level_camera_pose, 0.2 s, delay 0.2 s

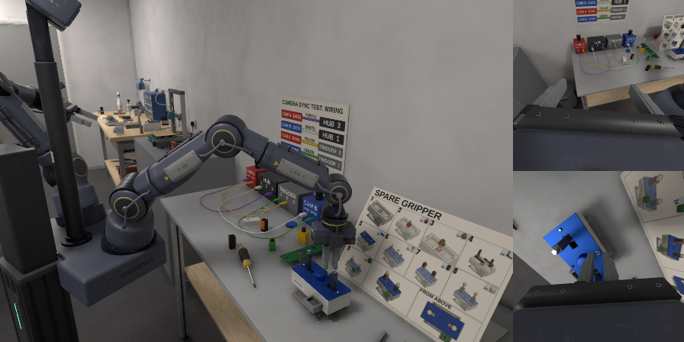R 206 525 801, -1 100 -1, 100 1 3, 15. L -676 213 1357, 87 43 22, 22 5 -97, 110. Base. Camera 1497, 0 30 95, 100 0 0
R552631450499600499600501503015 L331553589587543522522505403110 B500500500

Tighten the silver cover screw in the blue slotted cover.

R552631450500600500561501579015
